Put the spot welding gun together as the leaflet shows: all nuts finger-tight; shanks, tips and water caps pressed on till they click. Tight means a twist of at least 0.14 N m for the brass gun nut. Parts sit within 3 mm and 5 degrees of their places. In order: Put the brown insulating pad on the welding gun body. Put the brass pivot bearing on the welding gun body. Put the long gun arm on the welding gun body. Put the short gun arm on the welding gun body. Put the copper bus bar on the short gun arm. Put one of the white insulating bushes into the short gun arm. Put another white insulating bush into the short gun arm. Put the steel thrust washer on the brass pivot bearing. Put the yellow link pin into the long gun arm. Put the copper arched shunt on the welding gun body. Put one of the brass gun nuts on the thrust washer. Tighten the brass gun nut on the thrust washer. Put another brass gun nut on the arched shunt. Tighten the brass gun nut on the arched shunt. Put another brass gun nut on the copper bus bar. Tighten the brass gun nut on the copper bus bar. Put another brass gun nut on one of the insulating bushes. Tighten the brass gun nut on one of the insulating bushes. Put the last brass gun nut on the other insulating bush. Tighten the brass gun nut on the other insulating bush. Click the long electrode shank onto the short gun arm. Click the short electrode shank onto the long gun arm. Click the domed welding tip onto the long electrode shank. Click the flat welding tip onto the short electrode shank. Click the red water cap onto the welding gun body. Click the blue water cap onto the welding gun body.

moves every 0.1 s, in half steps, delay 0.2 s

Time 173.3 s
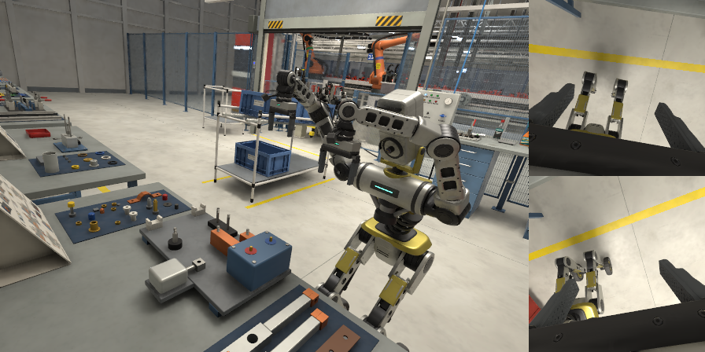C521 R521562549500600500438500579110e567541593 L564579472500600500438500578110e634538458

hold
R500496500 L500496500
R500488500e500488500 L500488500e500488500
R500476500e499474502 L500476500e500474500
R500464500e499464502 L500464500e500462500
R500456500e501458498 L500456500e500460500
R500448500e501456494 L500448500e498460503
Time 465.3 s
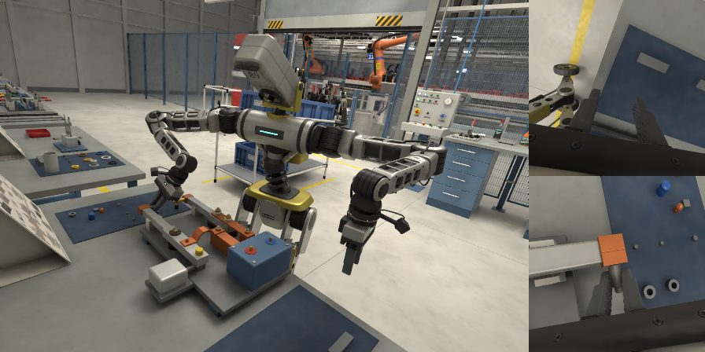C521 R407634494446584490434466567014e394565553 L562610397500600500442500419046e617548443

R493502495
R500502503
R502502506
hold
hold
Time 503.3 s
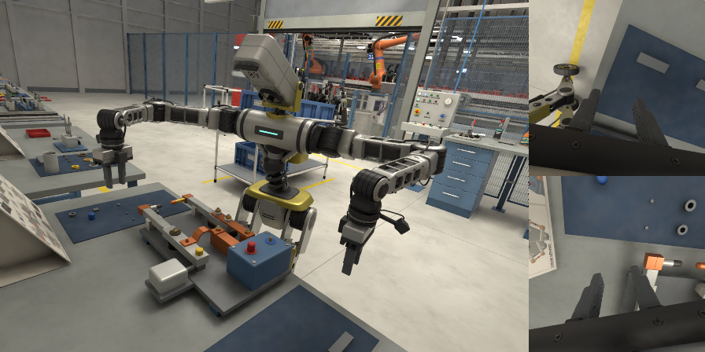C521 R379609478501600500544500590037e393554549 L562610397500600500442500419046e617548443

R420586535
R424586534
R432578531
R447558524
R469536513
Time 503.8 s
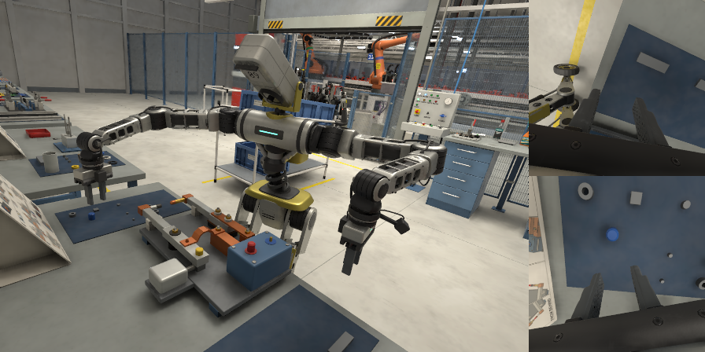C521 R357632489501600500544500590037e394562548 L562610397500600500442500419046e617548443

R485516504
hold
hold
hold
hold
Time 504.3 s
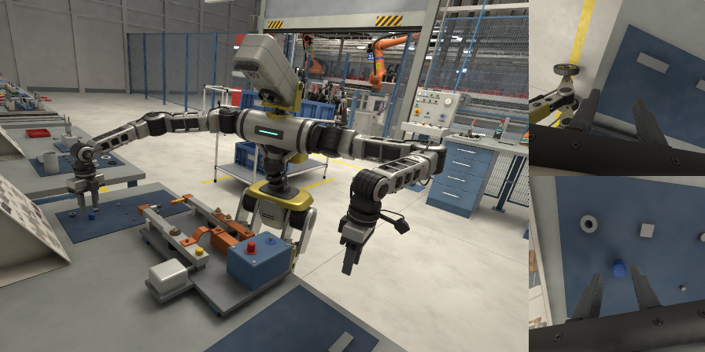C521 R351639492500600500544500590037e394564546 L562610397500600500442500419046e617548443

hold
hold
R500500497
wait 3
R504516505
R506534508
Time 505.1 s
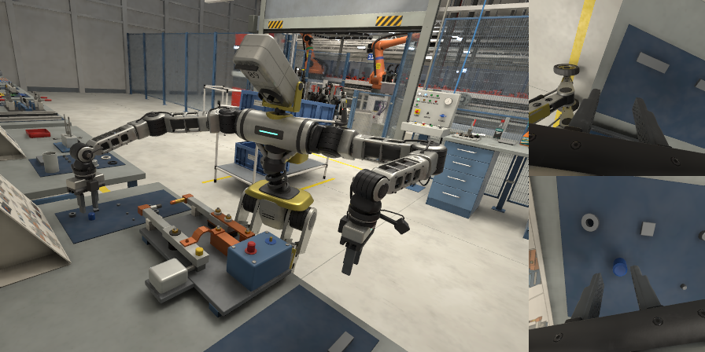C521 R351639491500600500544500590037e394564545 L562610397500600500442500419046e617548443

R502540506
R501536502
R500522500
hold
R500500500
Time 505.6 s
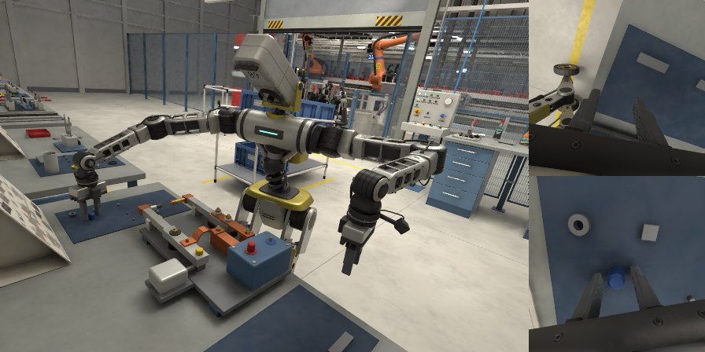C521 R351648492500600500544500590037e395568544 L562610397500600500442500419046e617548443

R500500500500500500462
hold
hold
hold
hold
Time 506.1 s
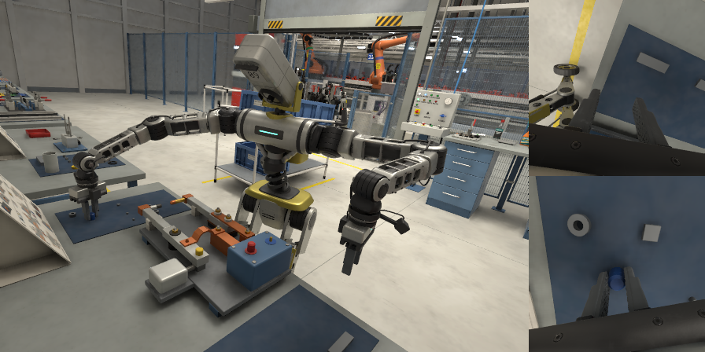C521 R351648492500600500544500590021e395568544 L562610397500600500442500419046e617548443

hold
R504476499
R512452498
R534444490e492466525
R560450478
R587458469
R604464465
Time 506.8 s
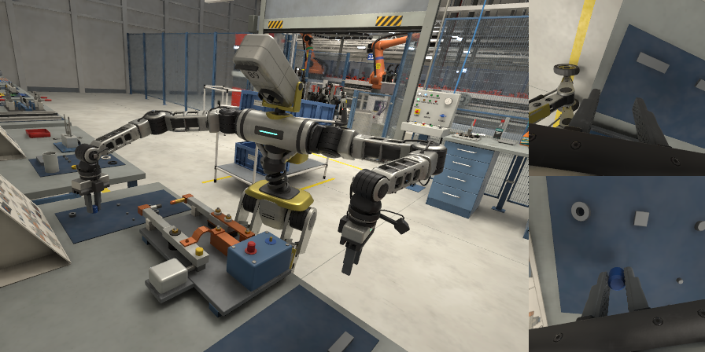C521 R359637490500600500544501590021e394562550 L562610397500600500442500419046e617548443

R611464462
R613464461
R613466461
R611466462
R612466459e501486457
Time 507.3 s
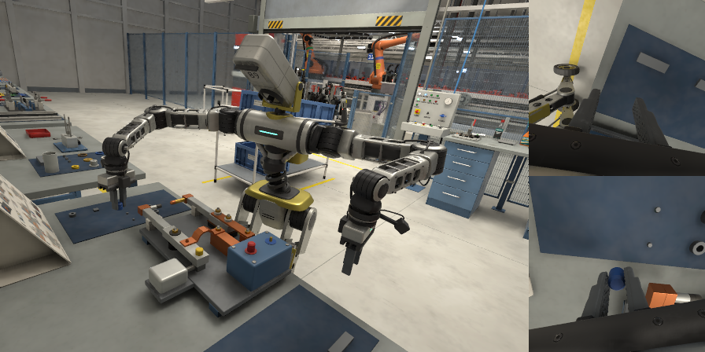C521 R392626478500600500544500590021e394559550 L562610397500600500442500419046e617548443

R612466459
R613464460
R611464462
R611466462
R611466462
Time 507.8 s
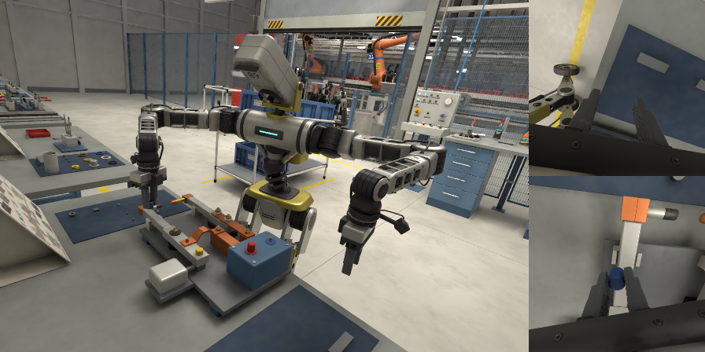C521 R420617468500600500544500590021e395556536 L562610397500600500442500419046e617548443

R611466462e530480415 Le500500500
R610466460
R611466462
R613470460
R614476459500500500500
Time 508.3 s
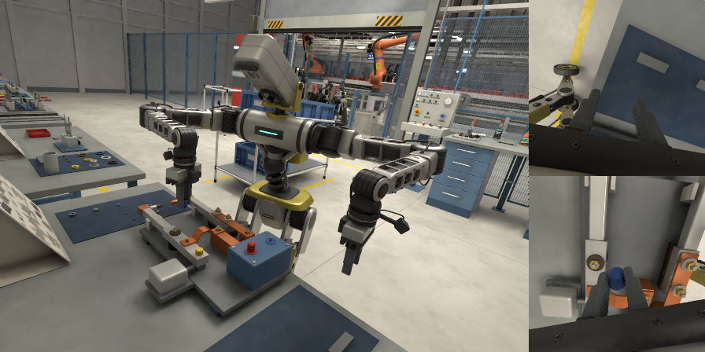C521 R451607457500600500544500590021e404551512 L562610397500600500442500419046e617548443

R614484459
R616496461
R616506461
R614516459
R613524460
